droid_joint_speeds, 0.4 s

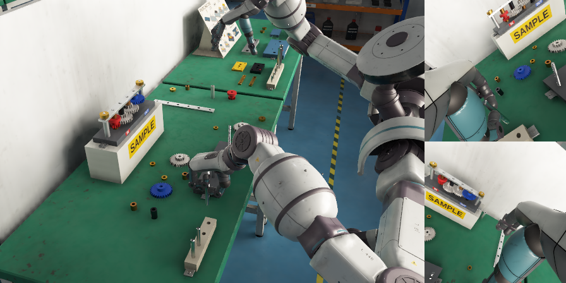R joints 134 37 -52 109 73 -115 61, 684 -118 371, 0 0 -100, 100 0 0, 119, tips 21 -13 152, 30 130 154, 6 130 155. L joints 73 92 -21 134 73 -69 46, 594 387 140, 11 0 -99, -99 3 -11, 0, tips 24 -42 133, 28 -67 136, 9 -56 79. Torso joints 280. Base. Camera 265 1194 877, 30 -78 -55, -93 -36 0

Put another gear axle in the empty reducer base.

[0.00, 0.00, 0.00, 0.00, 0.00, 0.00, 0.00, 0.00, 0.000, 0.000, 0.000, 0.000, 0.000, 0.000, 0.000, 0.000, 0.000, 0.43, -0.74, -0.08, -0.01, -0.10, -0.66, -0.15, 1.00, 0.000, 0.000, 0.000, 0.000, 0.000, 0.000, 0.000, 0.000, 0.000, 0.000, 0.000, 0.000, 0.000]
